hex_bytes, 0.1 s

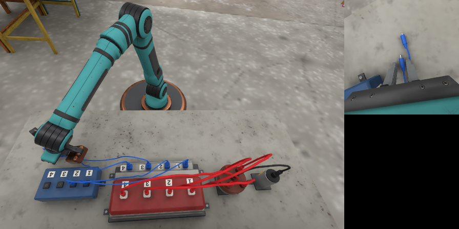R -439 699 269, -42 91 7, 17 0 99, 24. Base. Camera 720, 6 81 59, 100 -8 0

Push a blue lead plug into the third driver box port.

800800805800800800C75800800800
